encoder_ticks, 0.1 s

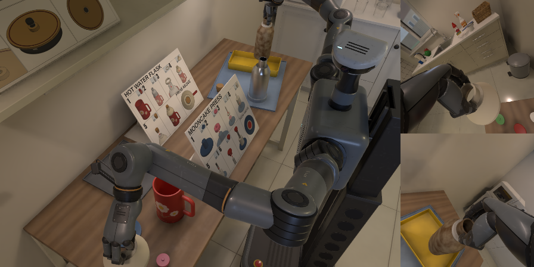R joints 76 116 -85 57 -89 63 -148, 397 -796 297, 0 0 -100, 33 -95 0, 31, tips 16 22 123, 26 70 125, 6 69 124, -14 43 56. L joints 126 99 -124 98 78 -101 112, 502 570 329, 0 0 -100, 17 -99 0, 42, tips 17 -17 123, 26 -77 125, 6 -75 124, -14 -43 56. Torso joints 618. Base. Camera 212 836 1055, 23 -67 -71, -95 -33 0
2910,3370,1083,2694,1032,2764,365,31,16,22,123,26,70,125,6,69,124,-14,43,56,3478,3172,638,3166,2931,897,3322,42,17,-17,123,26,-77,125,6,-75,124,-14,-43,56,618,0,0,2048

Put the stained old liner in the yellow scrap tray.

2882,3385,1051,2734,1054,2717,392,16,21,56,110,25,50,119,6,50,117,-13,43,56,3479,3173,638,3166,2931,896,3321,28,22,-55,111,24,-55,120,6,-59,119,-13,-43,56,618,0,0,2048
